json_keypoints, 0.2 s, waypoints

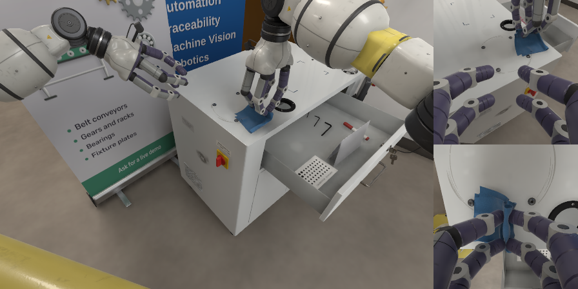R 852 63 912, -3 2 -100, 82 -57 -4, 0, tips 29 -12 235, 29 14 235, -29 12 235, -29 -13 234. L 805 366 981, 35 -74 -58, -90 -43 0, 40, tips 29 33 235, 29 -33 234, -29 -33 234, -29 33 235. Camera 149 23 1402, 67 20 -71, 29 -96 0
{"right": {"points": [855.1, 60.3, 1032.0, 843.6, 69.1, 912.4, 860.4, 57.4, 911.7], "thumb": [29.4, -11.8, 234.8], "index": [29.5, 14.3, 235.5], "middle": [-29.5, 11.9, 234.9], "ring": [-29.5, -13.0, 234.4]}, "left": {"points": [763.4, 454.8, 1050.1, 778.0, 353.2, 981.1, 832.5, 379.0, 981.0], "thumb": [29.4, 33.0, 234.8], "index": [29.5, -33.0, 234.4], "middle": [-29.5, -32.9, 234.4], "ring": [-29.5, 32.9, 235.0]}}

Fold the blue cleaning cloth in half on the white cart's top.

{"right": {"points": [854.6, 61.2, 1033.8, 843.0, 69.8, 914.2, 859.5, 58.4, 913.5], "thumb": [29.4, 8.7, 225.0], "index": [29.5, -16.2, 220.7], "middle": [-29.5, -16.8, 220.6], "ring": [-29.5, 14.5, 221.0]}, "left": {"points": [763.5, 454.9, 1050.0, 778.1, 353.3, 980.9, 832.7, 379.1, 980.8], "thumb": [29.4, 33.0, 234.9], "middle": [-29.5, -32.6, 234.3], "ring": [-29.5, 32.6, 234.9]}}
